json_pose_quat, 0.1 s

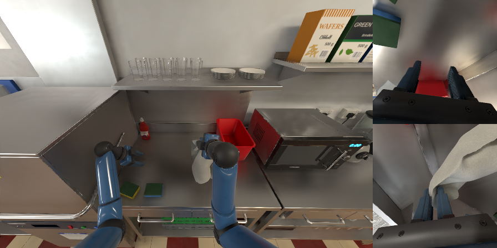R 550 -72 367, 82 18 -54, -56 11 -82, 14. L 595 275 181, 40 -44 -80, 90 32 28, 56. Camera 118 1 774, 82 1 -58, 1 -100 0
{"right": {"position": [0.550, -0.072, 0.367], "rotation": [0.404, -0.617, 0.625, -0.257], "gripper": 0.014}, "left": {"position": [0.595, 0.275, 0.181], "rotation": [0.309, 0.579, 0.753, -0.053], "gripper": 0.056}}

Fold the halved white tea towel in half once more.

{"right": {"gripper": 0.009}}
